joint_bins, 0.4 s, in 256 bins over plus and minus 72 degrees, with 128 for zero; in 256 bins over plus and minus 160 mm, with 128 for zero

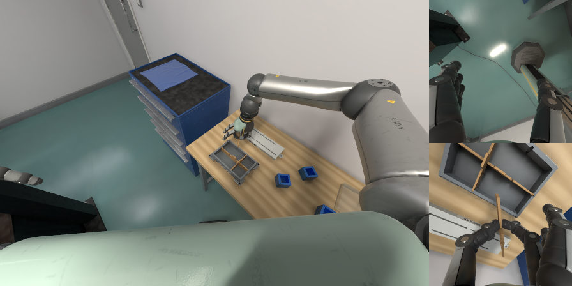R joints 85 33 -100 89 -74 -5 70, 563 -167 115, 5 5 -100, 25 97 6, 0, tips 0 -8 143, 23 78 145, 0 6 145, -23 82 144. L joints 34 131 -20 133 -80 38 -154, 266 473 406, 0 0 -100, 0 -100 0, 126, tips 0 76 145, 23 -74 147, 0 -74 147, -23 -74 147. Torso joints 865. Base. Camera 125 -4 720, 56 -4 -83, -7 -100 0

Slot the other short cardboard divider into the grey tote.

131 123 120 150 132 116 199 0 128 128 128 128 128 128 128 128 128 128 128 128 128 128 128 128 128 128 128 255 128 128 128 128 128 128 128 128 128 128 128 128 127 128 128 128
